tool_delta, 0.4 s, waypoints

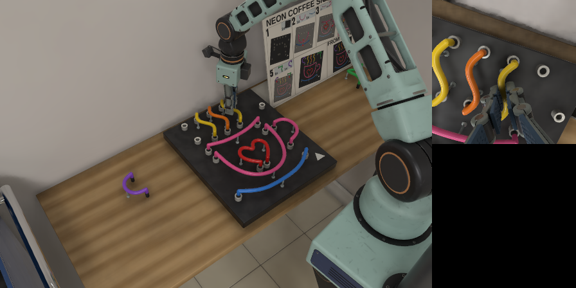R 41 858 915, 0 100 1, 35 -1 94, 9. Base. Camera 1695, 0 75 67, 100 0 0

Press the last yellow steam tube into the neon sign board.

R500500504500500501497 B500500500
